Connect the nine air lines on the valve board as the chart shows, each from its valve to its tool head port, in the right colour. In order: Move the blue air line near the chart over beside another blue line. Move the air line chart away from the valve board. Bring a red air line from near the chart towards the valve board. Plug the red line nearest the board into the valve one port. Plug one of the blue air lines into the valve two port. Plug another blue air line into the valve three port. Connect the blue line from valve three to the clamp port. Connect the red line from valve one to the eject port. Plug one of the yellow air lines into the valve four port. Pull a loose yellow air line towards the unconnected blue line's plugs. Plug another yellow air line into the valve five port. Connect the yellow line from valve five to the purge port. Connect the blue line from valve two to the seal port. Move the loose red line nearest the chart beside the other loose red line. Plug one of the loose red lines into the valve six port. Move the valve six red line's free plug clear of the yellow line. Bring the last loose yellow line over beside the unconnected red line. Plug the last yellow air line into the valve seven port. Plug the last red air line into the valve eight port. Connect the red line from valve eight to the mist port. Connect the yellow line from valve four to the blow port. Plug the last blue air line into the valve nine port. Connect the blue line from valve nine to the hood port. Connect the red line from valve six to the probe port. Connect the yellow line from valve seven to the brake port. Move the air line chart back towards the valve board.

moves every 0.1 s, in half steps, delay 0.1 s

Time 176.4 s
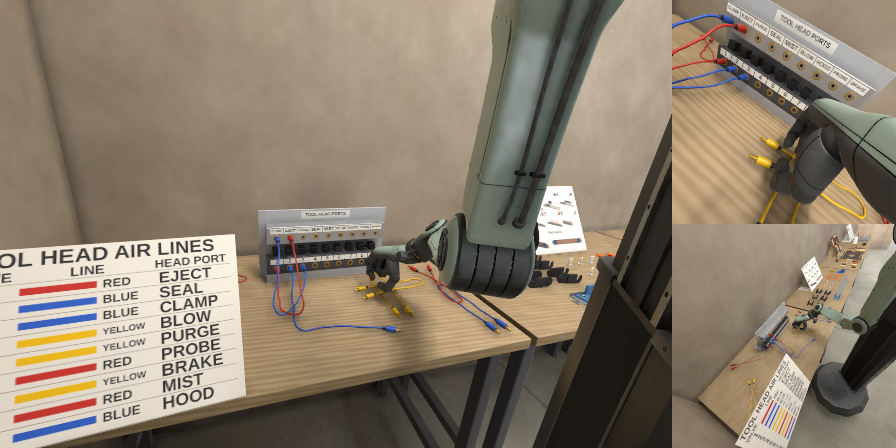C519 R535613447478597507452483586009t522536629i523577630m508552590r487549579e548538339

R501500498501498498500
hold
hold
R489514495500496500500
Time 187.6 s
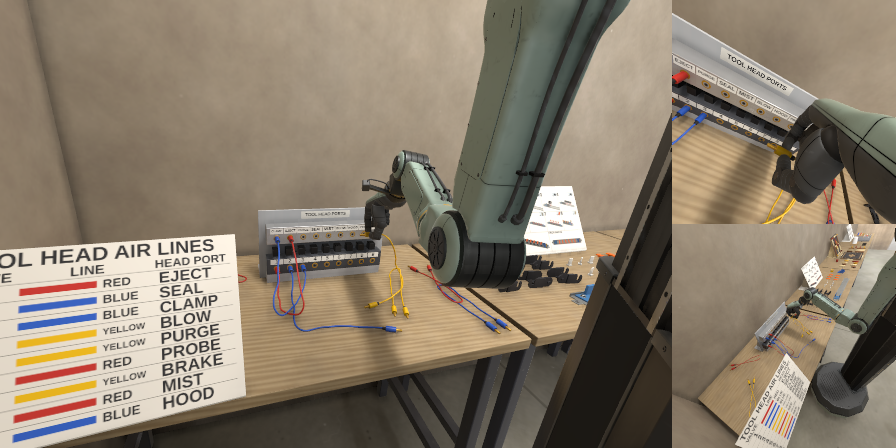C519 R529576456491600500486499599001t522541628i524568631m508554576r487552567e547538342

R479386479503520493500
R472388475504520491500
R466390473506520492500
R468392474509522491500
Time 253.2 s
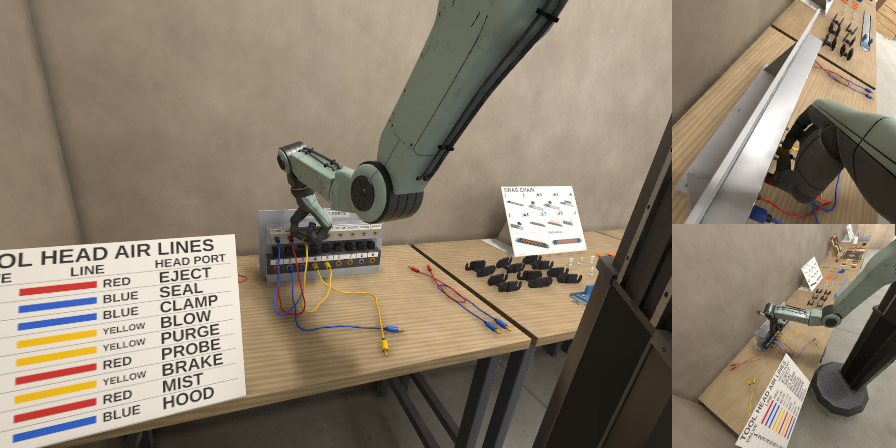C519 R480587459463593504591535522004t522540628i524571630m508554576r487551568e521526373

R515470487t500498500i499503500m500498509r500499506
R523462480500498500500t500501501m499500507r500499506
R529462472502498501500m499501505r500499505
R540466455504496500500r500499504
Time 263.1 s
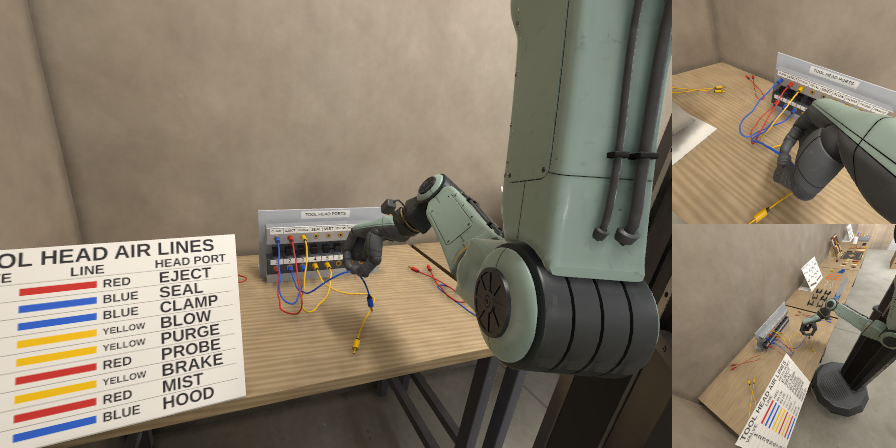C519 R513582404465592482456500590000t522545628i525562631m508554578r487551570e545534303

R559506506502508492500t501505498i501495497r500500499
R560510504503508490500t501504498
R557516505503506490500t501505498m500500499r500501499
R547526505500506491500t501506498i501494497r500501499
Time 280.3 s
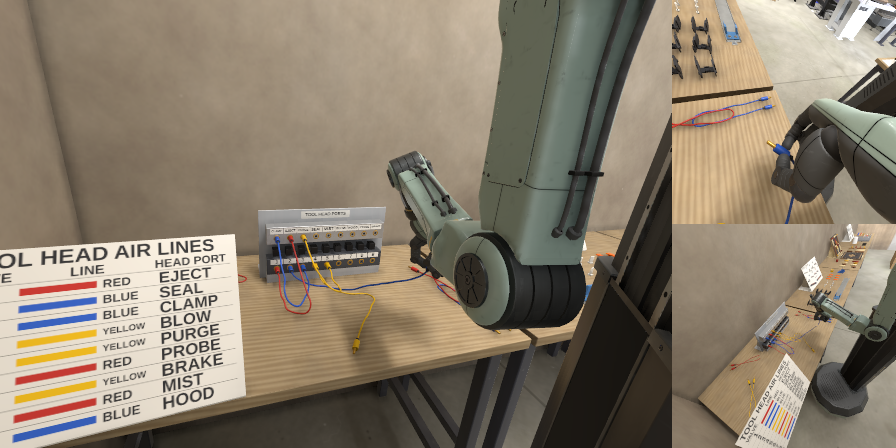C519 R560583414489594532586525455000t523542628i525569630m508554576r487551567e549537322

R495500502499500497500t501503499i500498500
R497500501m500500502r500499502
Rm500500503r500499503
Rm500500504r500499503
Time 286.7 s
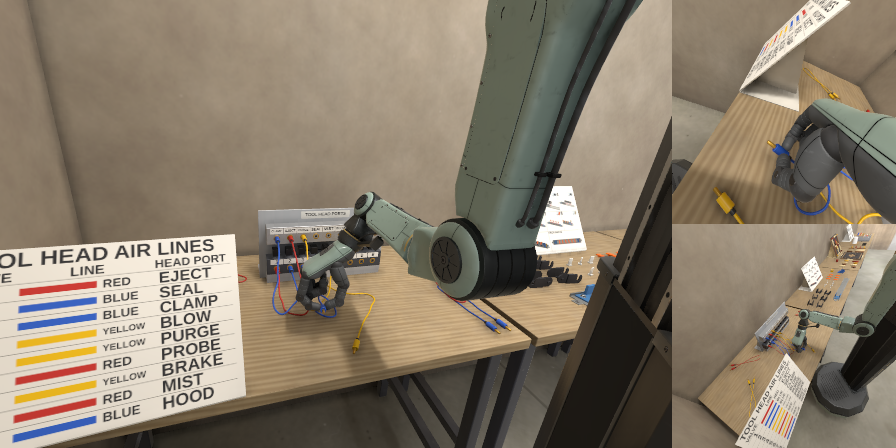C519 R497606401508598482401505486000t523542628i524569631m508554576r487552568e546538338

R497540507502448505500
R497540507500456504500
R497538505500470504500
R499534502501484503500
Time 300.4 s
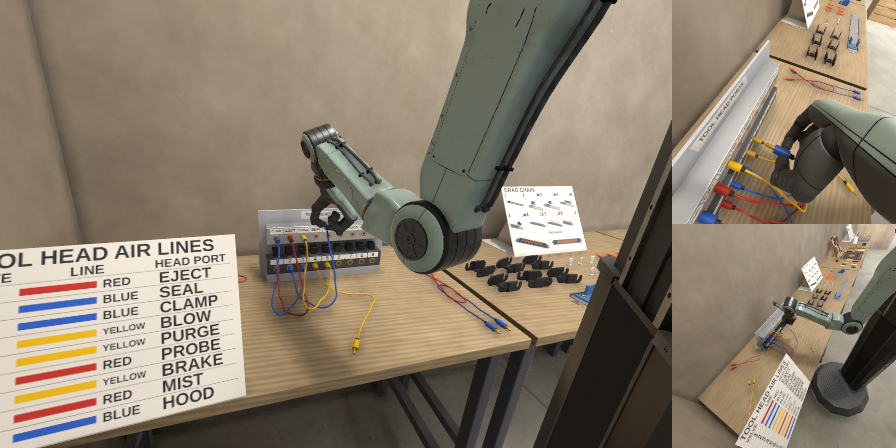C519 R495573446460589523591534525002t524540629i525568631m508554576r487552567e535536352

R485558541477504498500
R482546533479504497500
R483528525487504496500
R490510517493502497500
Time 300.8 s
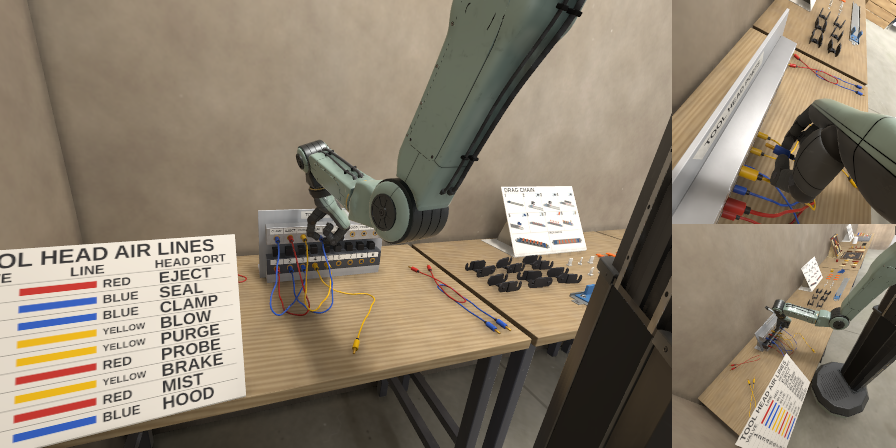C519 R492586455463592508592536516002t524540629i525568631m508554576r487552567e528531367

R495500511
hold
hold
hold
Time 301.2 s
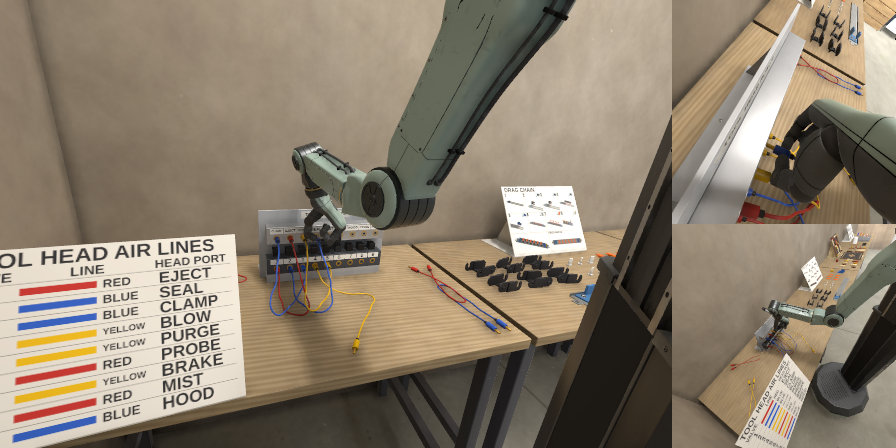C519 R490587457464593505593535514002t524540629i525568631m508554576r487552567e525528371

Rt500506498
hold
R499502502
R500502504
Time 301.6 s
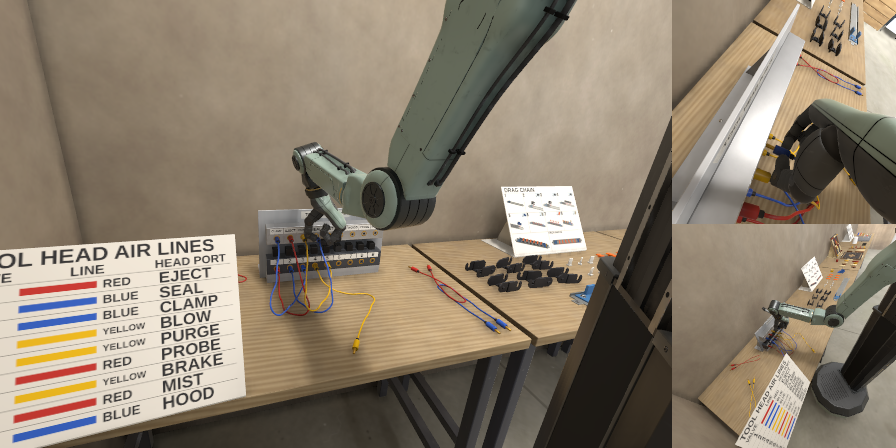C519 R490587457464593505593535514002t523540629i525568631m508554576r487552567e526528371

R500500504
R499498506
R499498506
R497500505
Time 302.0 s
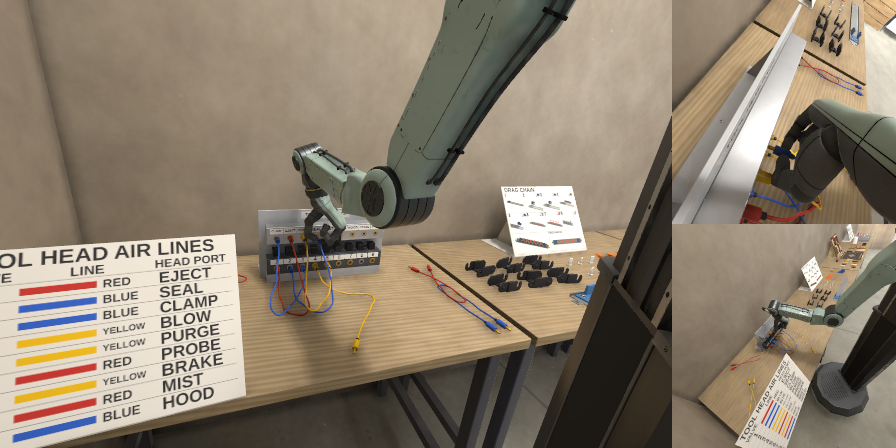C519 R490587458464593505593535514002t523540629i525568631m508554576r487552567e525528372

hold
R498500504502500501500
hold
hold
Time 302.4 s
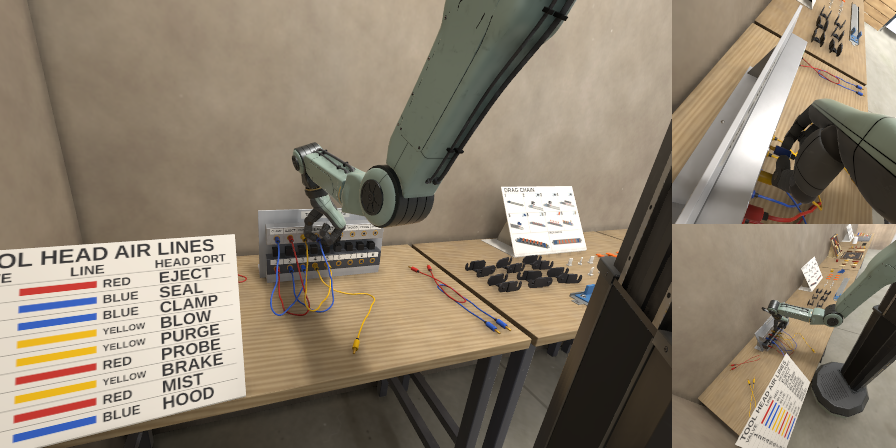C519 R490588459464593506593535514002t522540629i525568631m508554576r487552567e525528372

R501498498
R501498494
R502498492
R501494494
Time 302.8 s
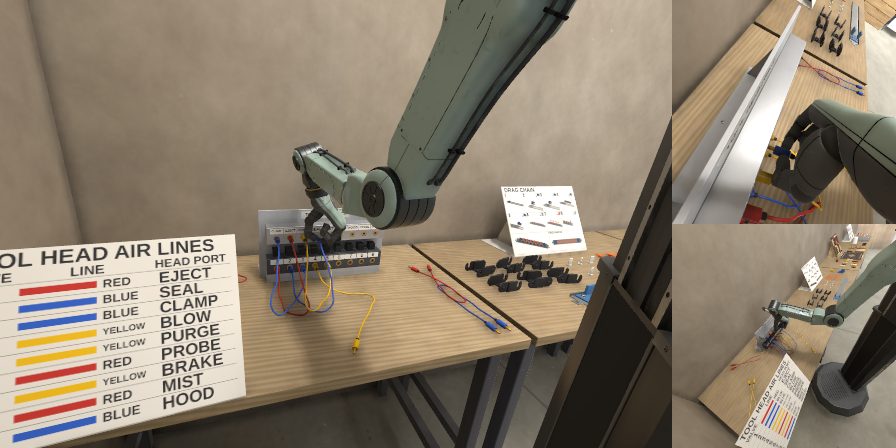C519 R490587458464593506593535514002t522540629i525568631m508554576r487552567e526528371

R499496502
R497500507
R498500508
R498498508
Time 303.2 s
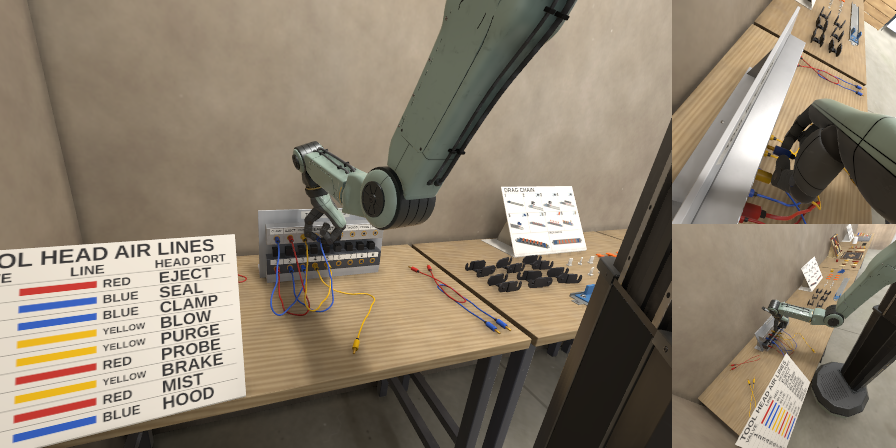C519 R490587458464593506593535514002t522540629i525568631m508554576r487552567e525528372

R498498504
hold
hold
hold
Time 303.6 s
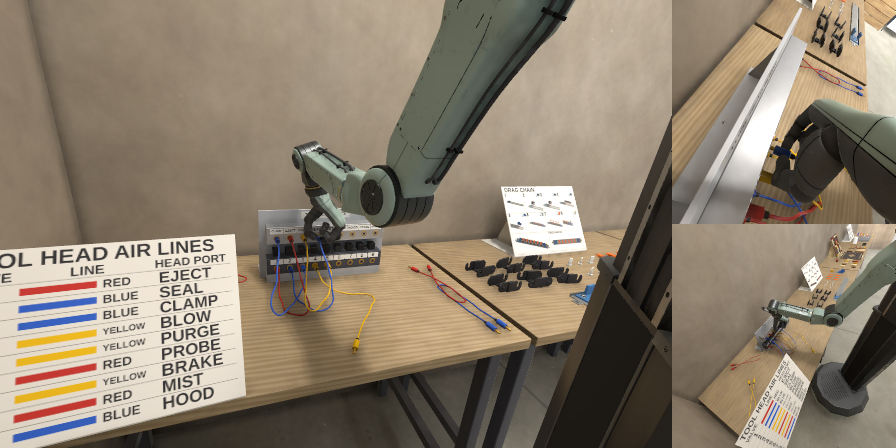C519 R490586459464593506593535514002t522540629i525568631m508554576r487552567e525528372

R498500504500498500500t503511495i502490494m500500502r500499502
R497500505503494499500t504518491i503484490
R498500508504492500500t504520489i503482488m500500501r500499501
R496500509504492502500i503481489m500500499
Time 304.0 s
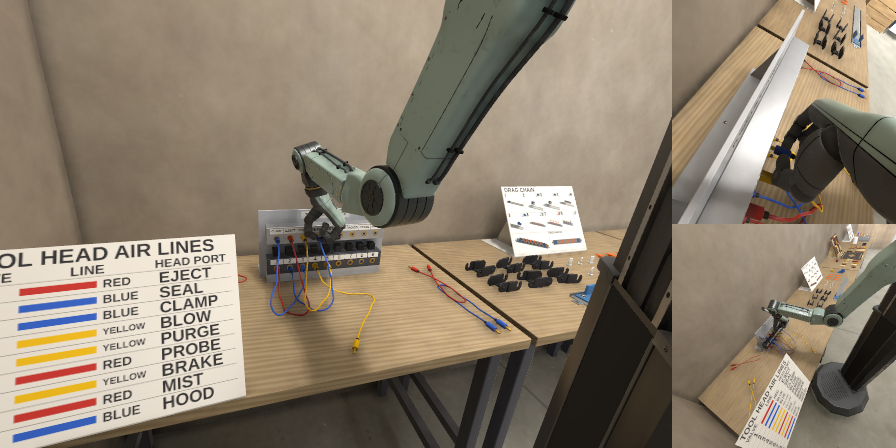C519 R490587459464593506592535517000t523541628i525568630m508554577r487551569e525528372

R495500511502492501500t504520490r500500499
R494500513503492499500
R493500514
R490498515502498501500
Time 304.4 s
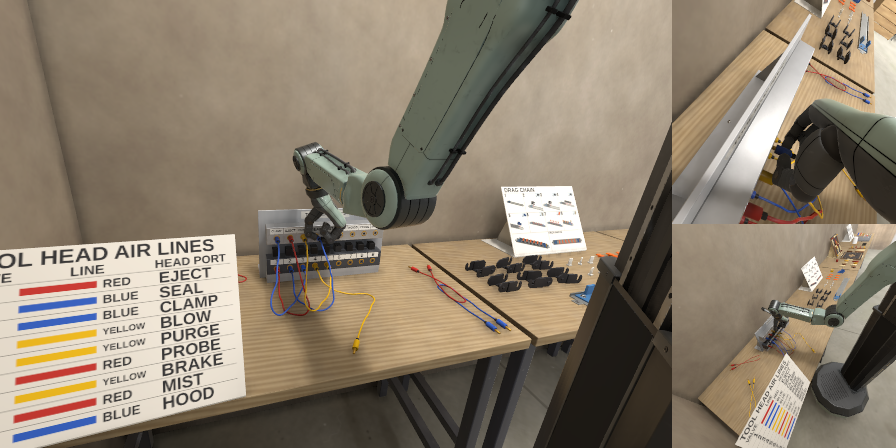C519 R490587460464593505591534522000t522542628i525568630m508554576r487551568e525528371

R490498515
R491498514
R490496517
R489498519
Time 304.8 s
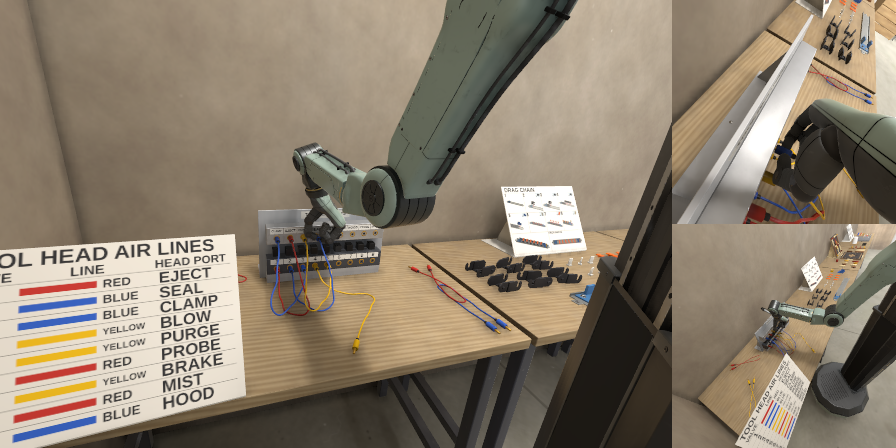C519 R489587461464593506591534522000t522543628i525568630m508554576r487551568e525528372

R488498521t503518490r500501499
R488496521
R489496519
hold
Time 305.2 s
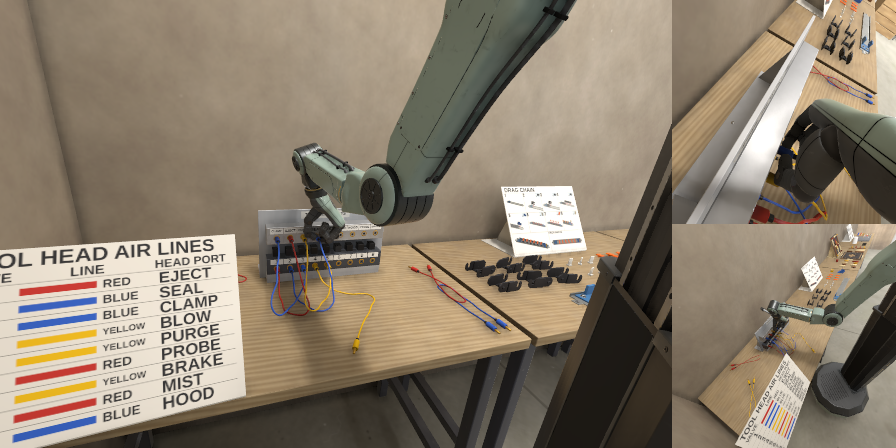C519 R489587462463593506591535522000t520543628i525569631m508554576r487552567e525527373

hold
hold
R496496503t503509496i502489495
R500498500t499500500i500499500
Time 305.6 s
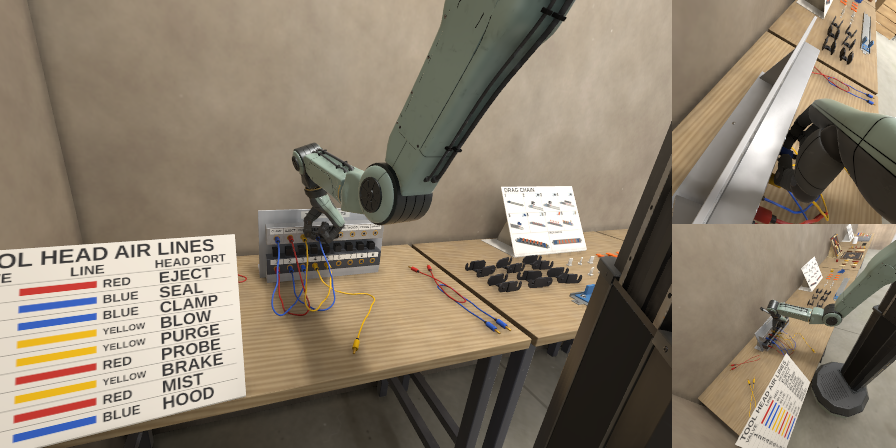C519 R489587463463593506591535522000t520543628i525569631m508554576r487552567e524527374

R500498500t499500500i499500500
Rt500500499i500500499
Rt500500499i500500499
Rt500499499i500500499
Rt500495500i500504499m500500501r500500501
R501498498t501492502i499507499m500499506r500498505
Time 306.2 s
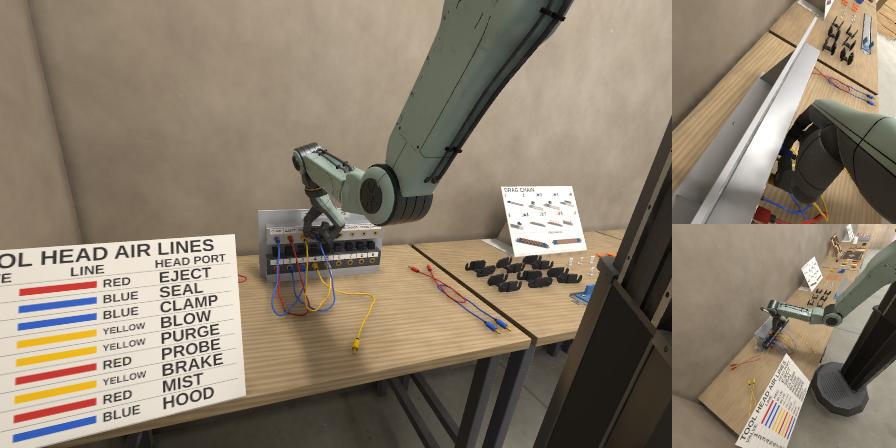C519 R489587463463593506591535523003t520541628i524571632m508554576r487552567e525527373

R508486493t502495501i499507499m500500507r500498506
R514476489t502499501i499503500m500500507r500499506
R518468486i500499500m500500507r500499507
R521466484502500501500m500499506r500499506
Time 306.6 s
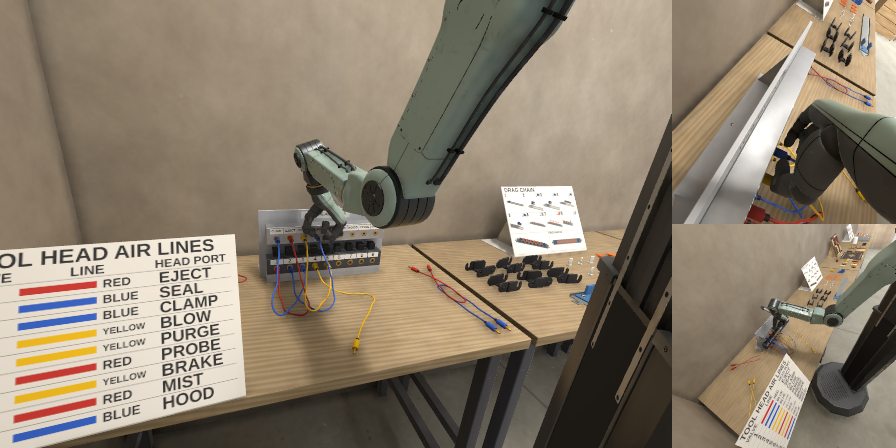C519 R490584461463593506591535523012t521535629i523578631m508553583r487550573e526528372

R537470487510502503500r500498505
R555476491518502504500
R571480492522502506500
R575482492523504507500m500500501
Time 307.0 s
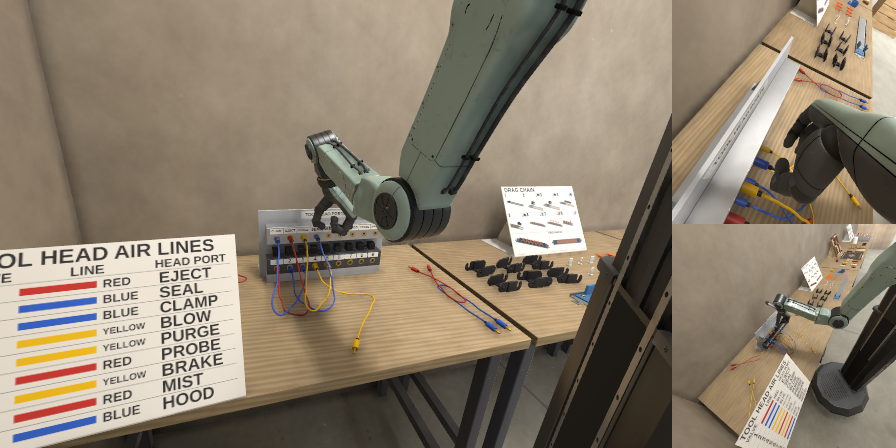C519 R498577459462591513591535525010t522536629i523576631m508552589r487548579e532532364

R561488494518504504500
R539494497513502502500
R518498500
hold
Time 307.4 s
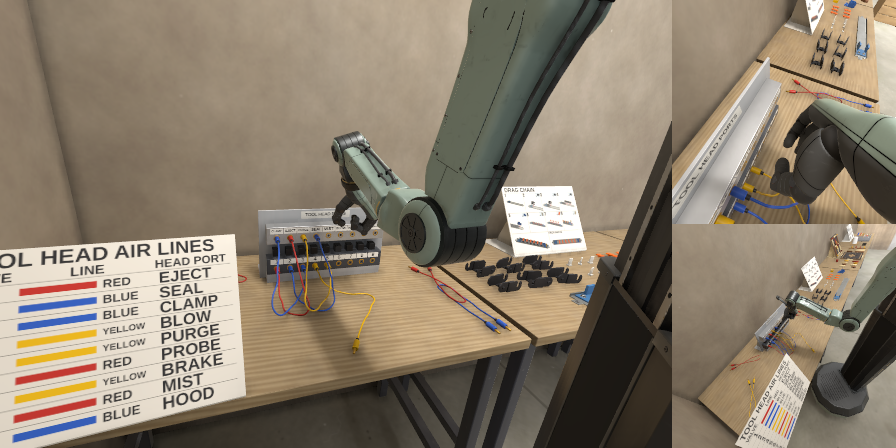C519 R512574458458587526590534528009t522536629i523576631m508552590r487548579e539536353

R500500500
hold
hold
hold
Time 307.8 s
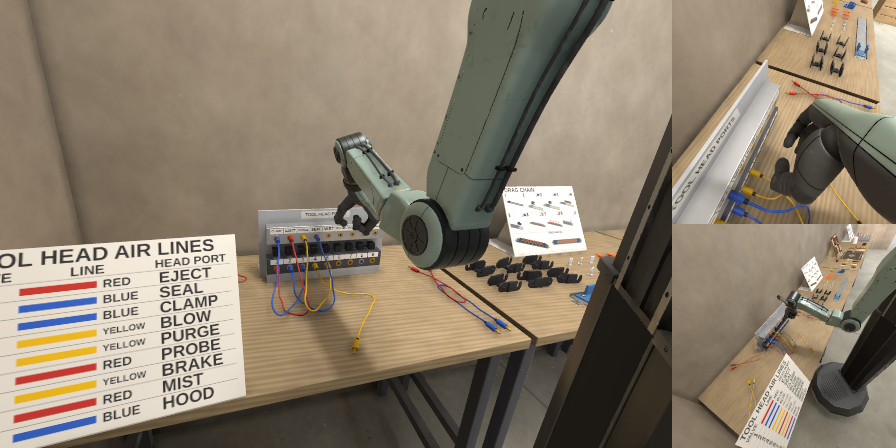C519 R512574458459587527590534528009t522536629i523576631m508552590r487548579e540536353

R482492496500494496500
R463482489499488488500
R442468483499480479500
R424460477500472473500
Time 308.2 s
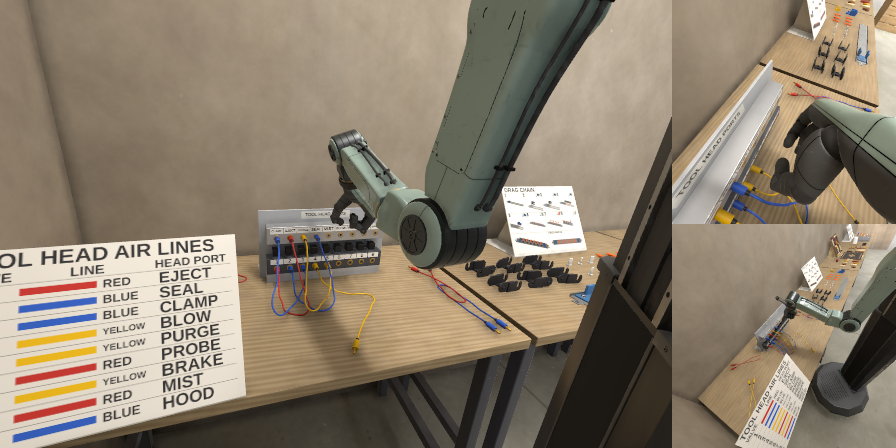C519 R508572457461589525590530532009t522536629i523576631m508552590r487548580e538536353

R419456474500470471500
R422458474500472473500
R441468480499478479500
R460480487500486487500
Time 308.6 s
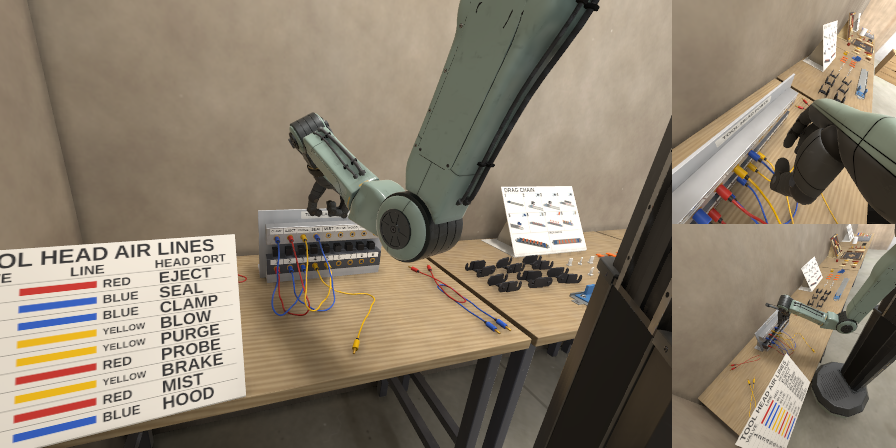C519 R492563451477596518586511551009t522536629i523576631m508552590r487548580e530534356

R480490495
R495498497498498499500
hold
R502500501
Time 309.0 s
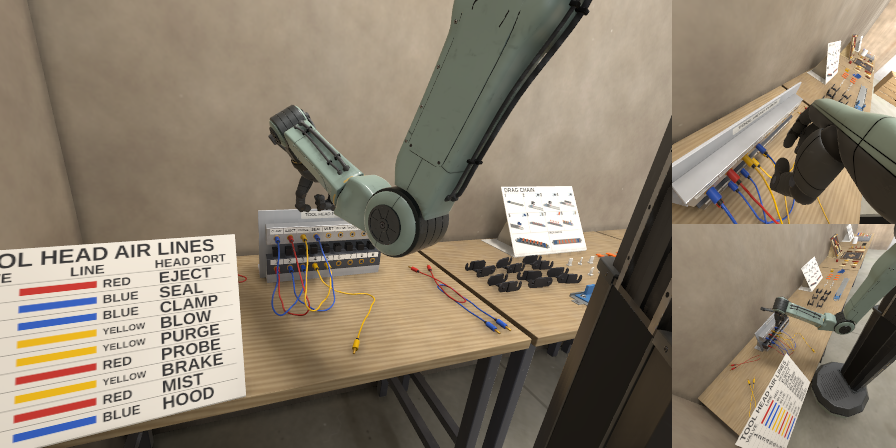C519 R487560449482597517583506556009t522536629i523576631m508552590r487548580e527533357

hold
hold
B503500500
B511500500
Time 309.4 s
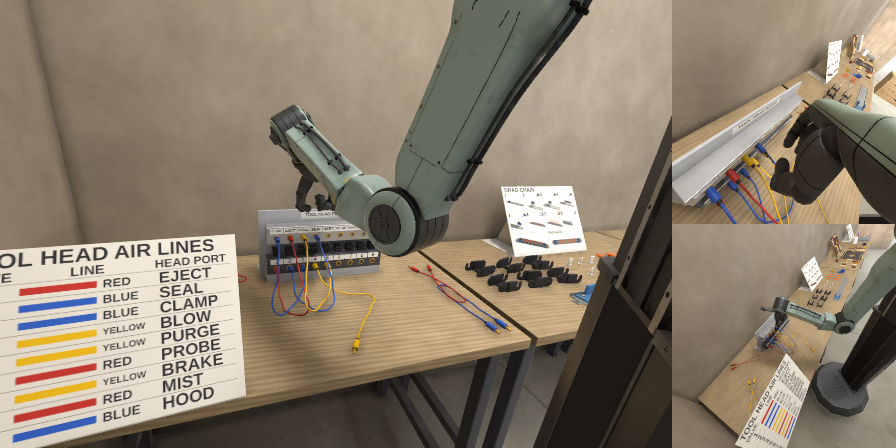C519 R487560449482597516583506556009t522536629i523576631m508552590r487548580e527533357

B523500500
B535500500
B545500500
B551500500
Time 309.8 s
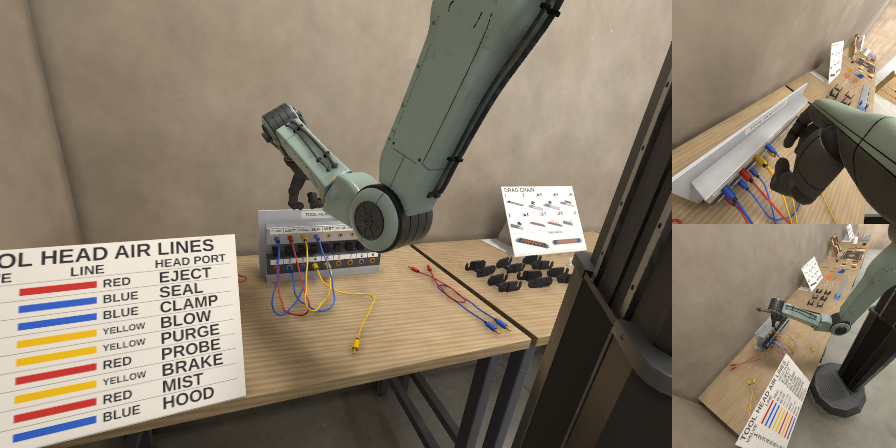C519 R479560453481597516582507556009t522536629i523576631m508552590r487548580e518533362

B553500500
B553500500
B551500500
B545500500
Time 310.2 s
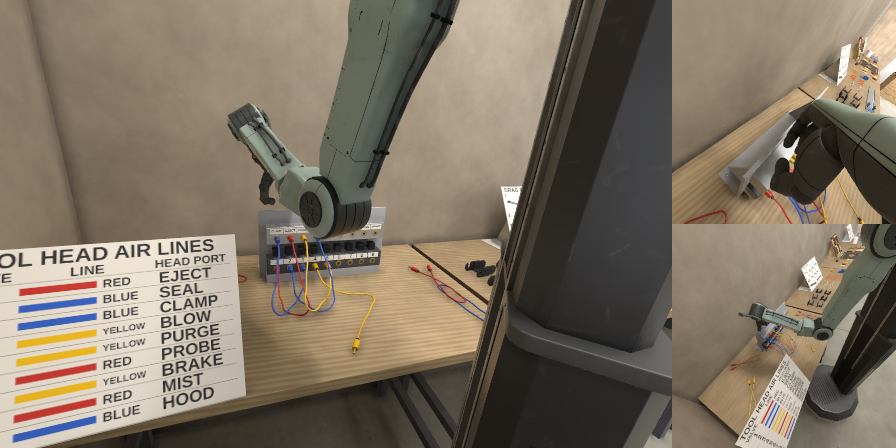C519 R458561464482597516583506556009t522536629i523576631m508552590r487548580e498533372

B536500500
B525500500
B512500500
hold
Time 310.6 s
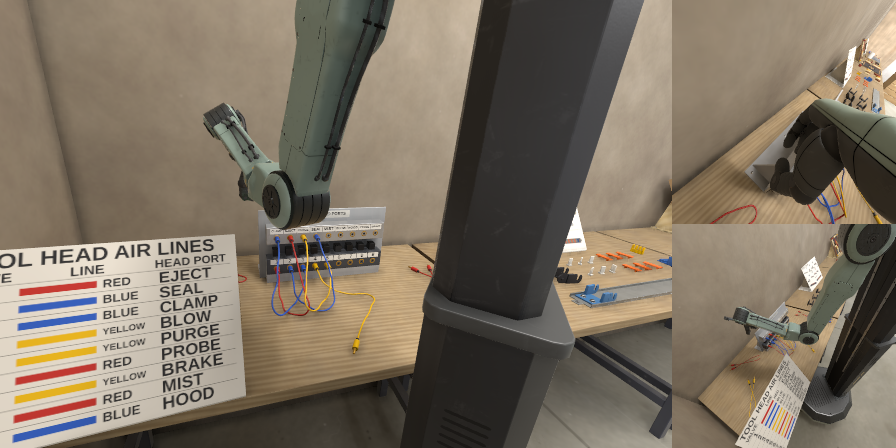C519 R442561472482597516583506556009t522536629i523576631m508552590r487548580e483533380

hold
hold
R497502501
hold
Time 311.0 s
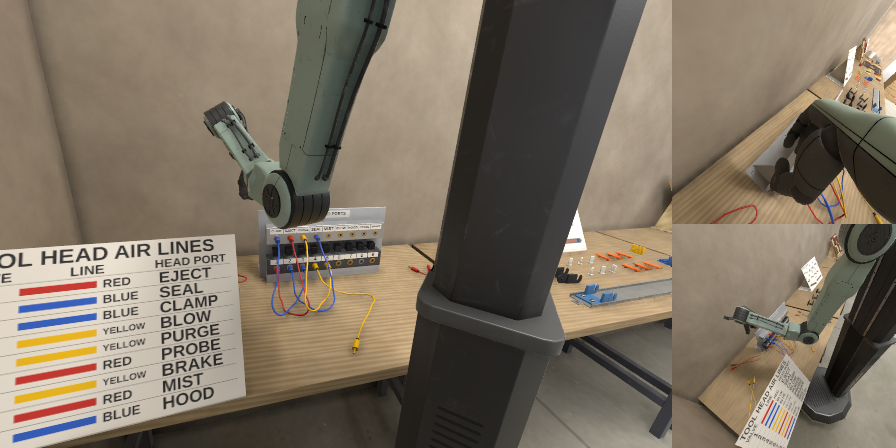C519 R443560471481597516583506556009t522536629i523576631m508552590r487548580e482533380

hold
hold
R500500500
R482512505497496496500
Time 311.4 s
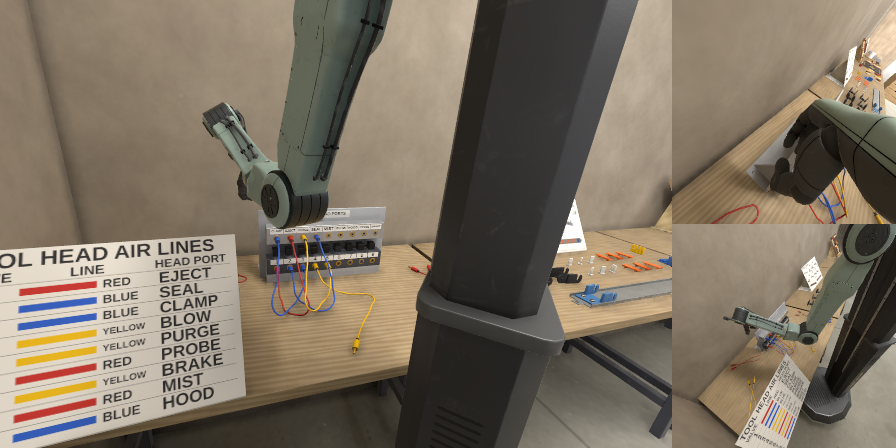C519 R443561472482597516583506556009t522536629i523576631m508552590r487548580e482533380

R461528512493490492500
R439548517488482488500
R426564515487478485500
R428582501488476483500
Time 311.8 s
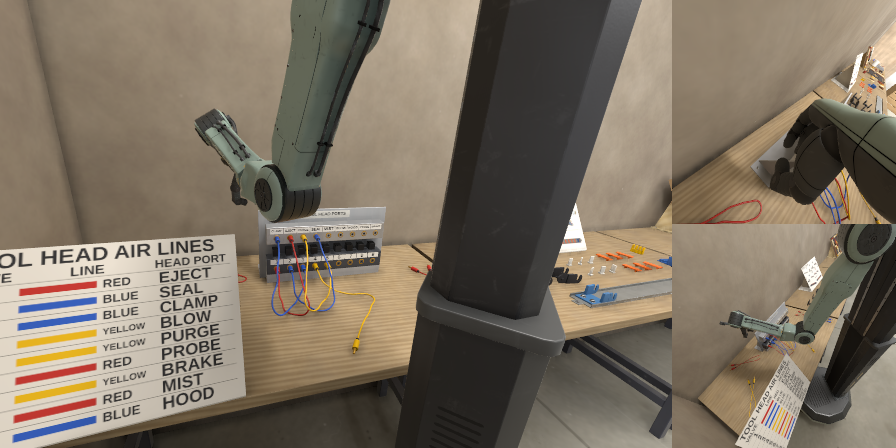C519 R435567474486599510578505562009t522536629i523576631m508552590r487548580e477531384

R438598481490476484500
R454608462494480488500
R468608451496482494500
R480606448499486497500
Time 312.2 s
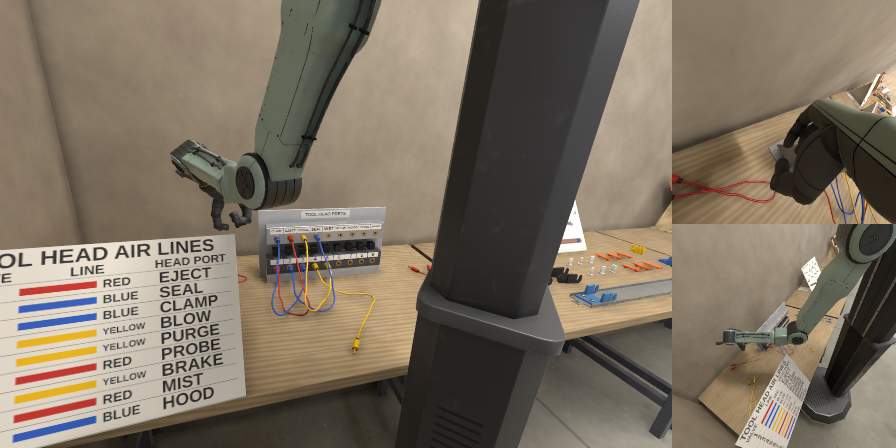C519 R422588470498600500567501574009t522536629i523576631m508552590r487548580e469527386

R489598453501488498500
R497578465502490501500
R499556479501492503500
R500530491
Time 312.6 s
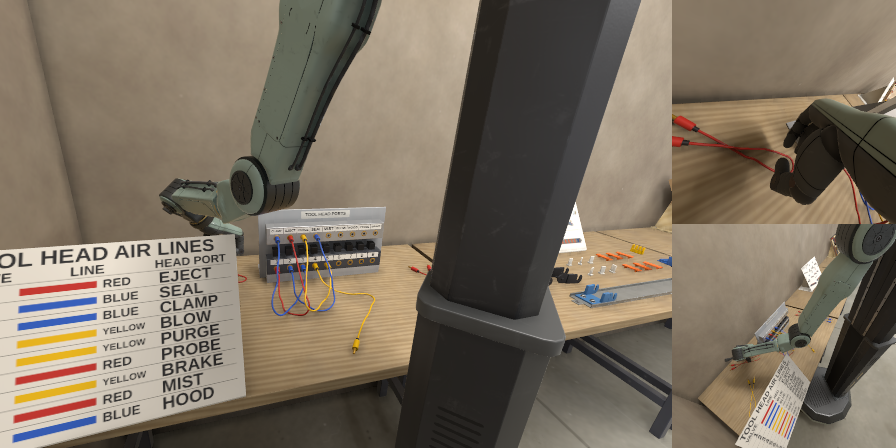C519 R419609460501600500560500580009t522536629i523576631m508552590r487548580e469528382

hold
hold
R500514500
R499530502
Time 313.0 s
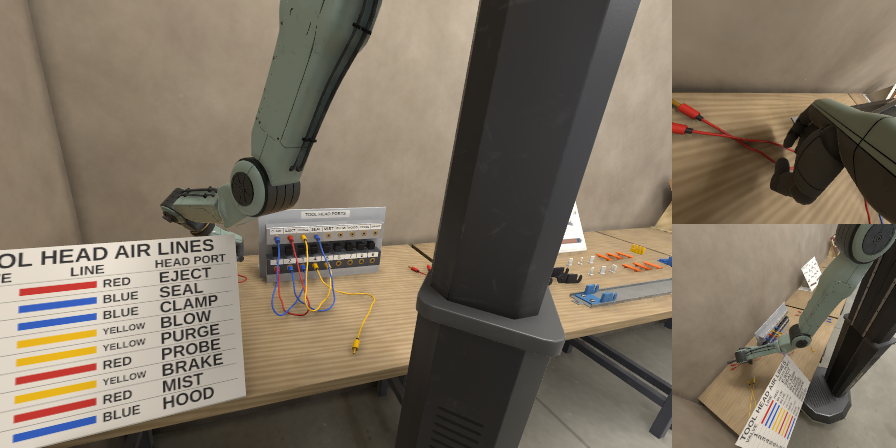C519 R419613459500600500558500581009t522536629i523576631m508552590r487548580e469529382

R499534502
R499532502500498500500
R499528502
R500522500
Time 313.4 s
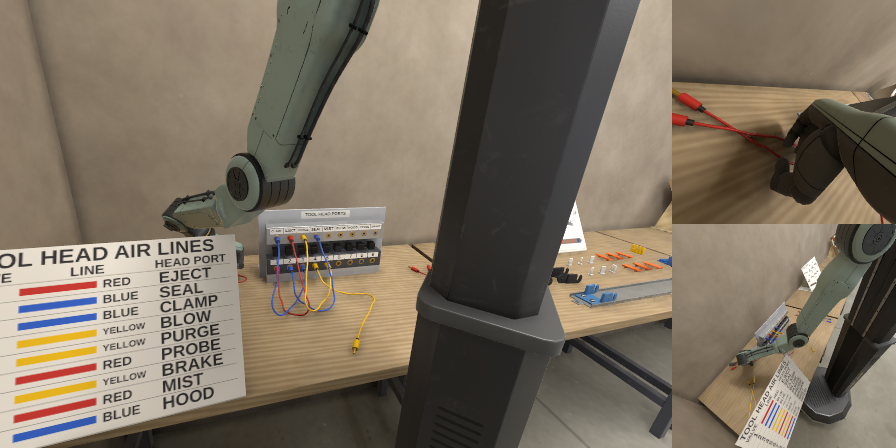C519 R419620460500600500558500582009t522536629i523576631m508552590r487548580e466527384

hold
R498502499
hold
hold
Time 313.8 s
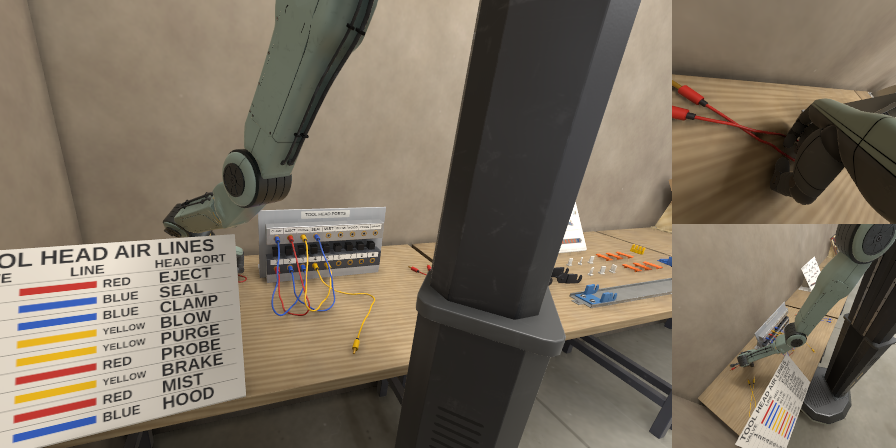C519 R418623460500600500558500582009t522536629i523576630m508552590r487548580e465526385

Rt500501499i500498500
Rt500505499i500495500
hold
Ri500495500
Rt500501500i500495500
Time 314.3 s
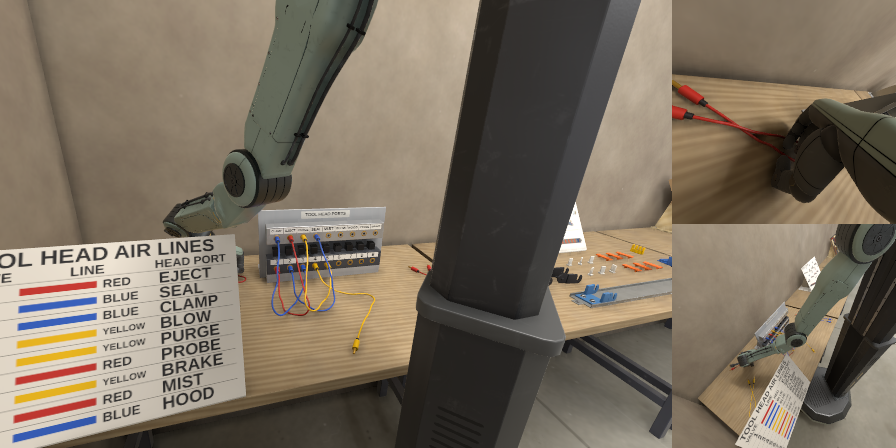C519 R419623460500600500558500582003t522540628i524572631m508552590r487548580e465526385

Rt500501500i500495500
Rt500502500i500495500
Rt500503500i500495500
Rt500504500i500495500
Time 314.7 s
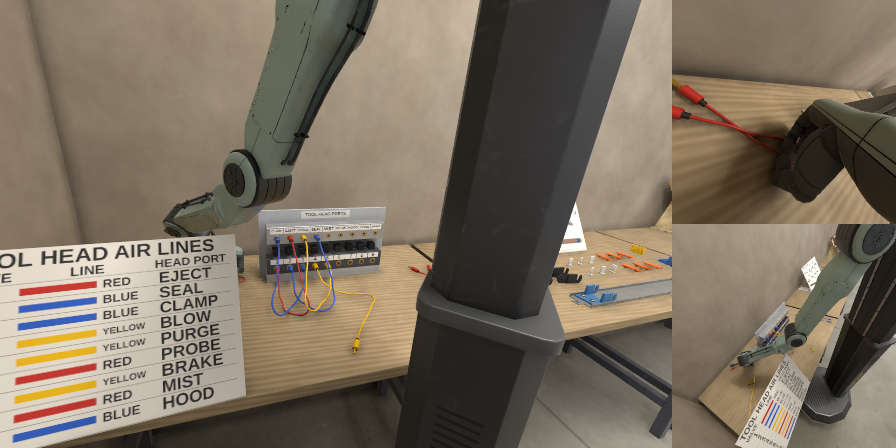C519 R419623460500600500558500582000t522542628i525567631m508552590r487548580e465526385

Rt500504500i500495499
Rt500504500i501495499
Rt500504500i501495499
Rt500504500
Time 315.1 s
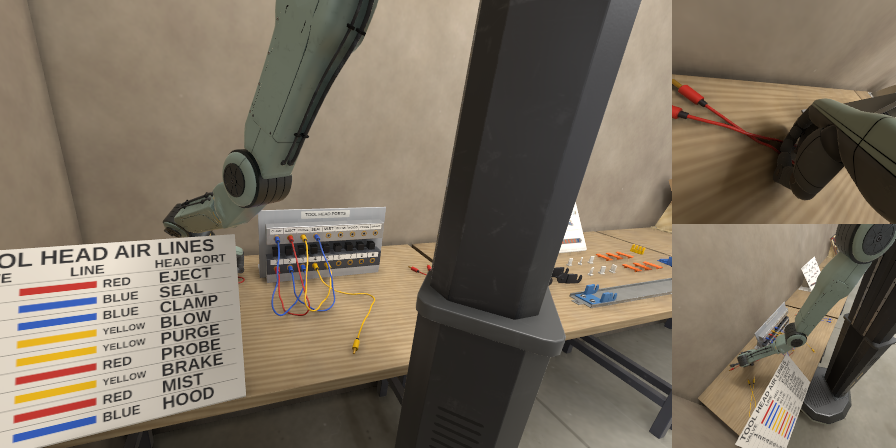C519 R419623460500600500558500582000t522546629i525563631m508552590r487548580e465526385

Rt501500500i500499500
Rt501503498i501496498m500500499r500500499
Rt501506497i501494496m500500496r500500497
R500502500t501508496i501492495r500500496
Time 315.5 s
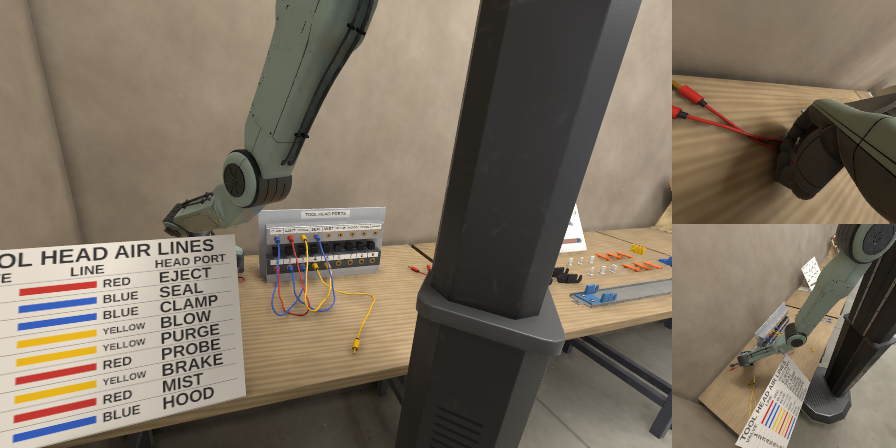C519 R419623460500600500558500582000t522546629i526562631m508552589r487548579e465526385

R500496500m500500496
R500490500m500500496r500500496
R499480502m500500496
R499474502m500500496r500500497
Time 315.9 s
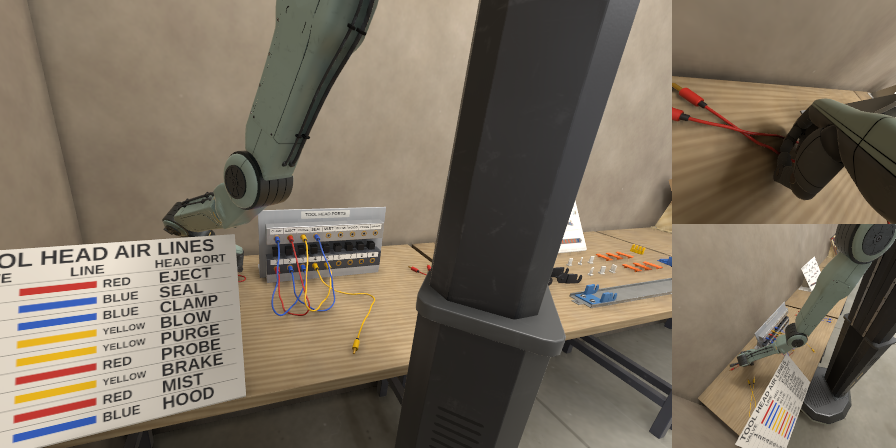C519 R418621460500600500558500582000t522546629i525562631m508553584r487548574e466526385

R502470501m500500496r500501497
R502468501m500500496r500501497
R500470500m500500496r500501497
R501476498m500501497r500501497
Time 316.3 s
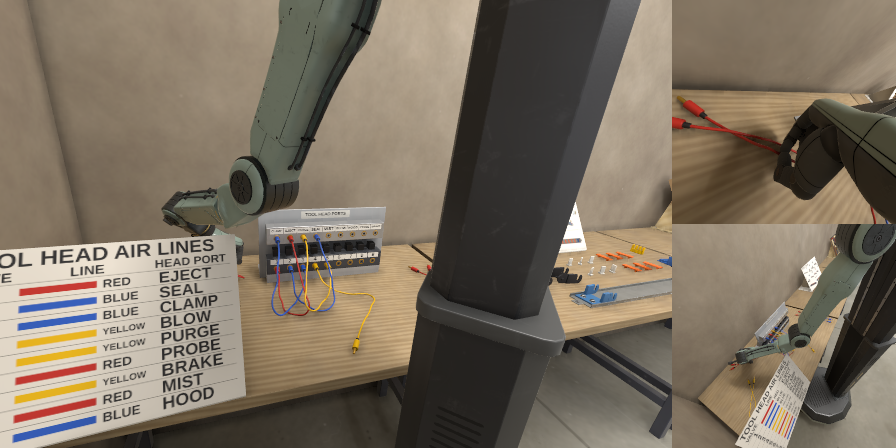C519 R419614460500600500558500582000t522546629i525562631m508553579r487549570e468528383

R501486498r500501498
Rm500501499r500502499
Rr500502499
hold
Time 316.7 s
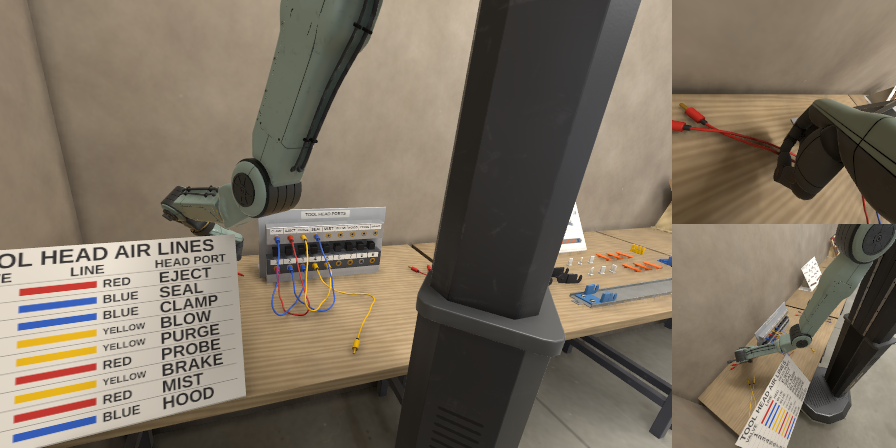C519 R419612459500600500558500582000t522546629i525562631m508554576r487551568e470529382

hold
hold
R488468507503496499500
R476436513504494497500
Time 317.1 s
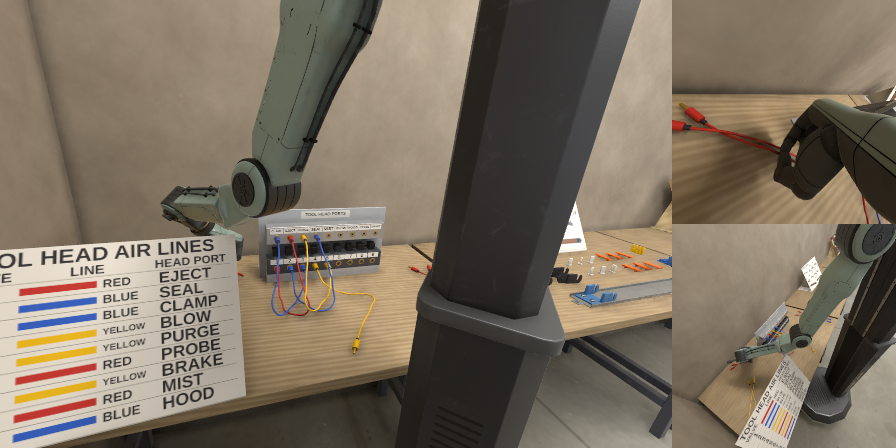C519 R419611460500600500557500582000t522546629i525562631m508554576r487552567e470529382

R469420514504492495500
R466412515506492496500
R466400519506492496500
R466394519506490496500
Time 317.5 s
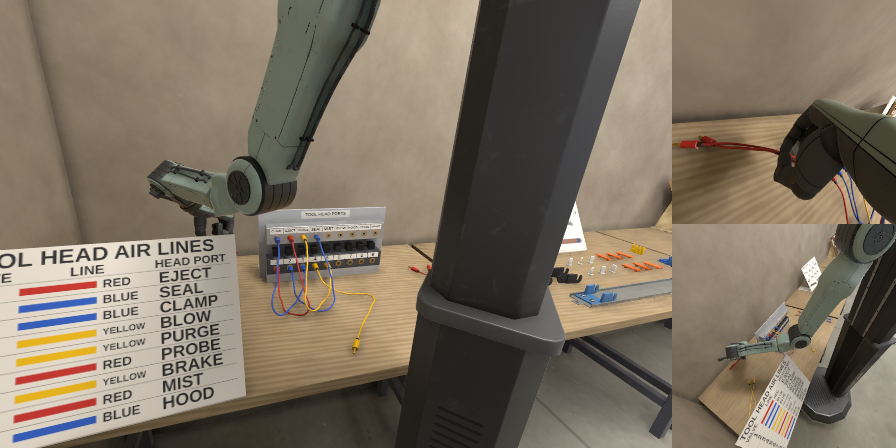C519 R412592463502600505552495585000t522546629i525562631m508554576r487552567e468528382

R468388516506490496500
R472384513507490495500
R476382513509490495500
R481382511508492497500
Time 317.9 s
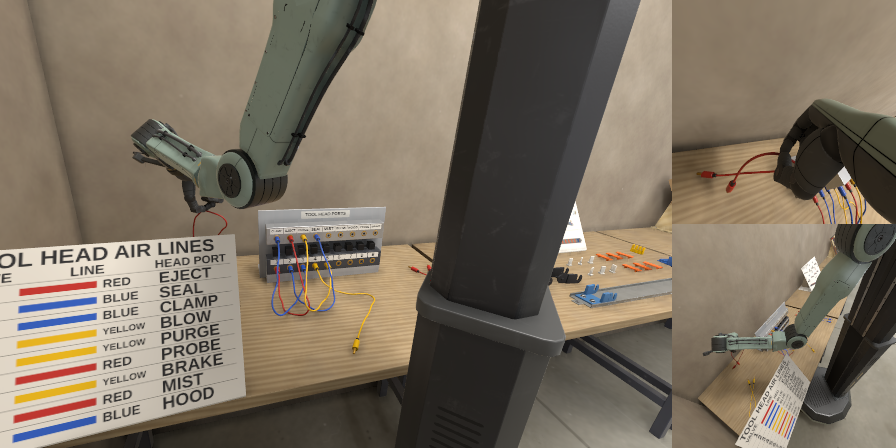C519 R405567467505599510545489589000t522546629i525562631m508554576r487552567e463526383

R485380508508492497500
R486378506509490495500
R489378504509490495500
R491378505508490497500
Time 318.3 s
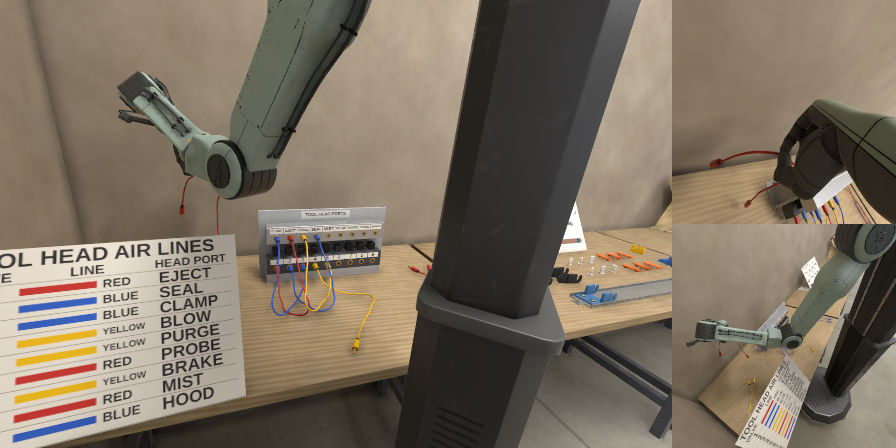C519 R402539469506598517538482591000t522546629i525562631m508554576r487552567e458522386

R493380501508490497500
R494382499508490497500
R498390495510490498500
R501402489510490498500
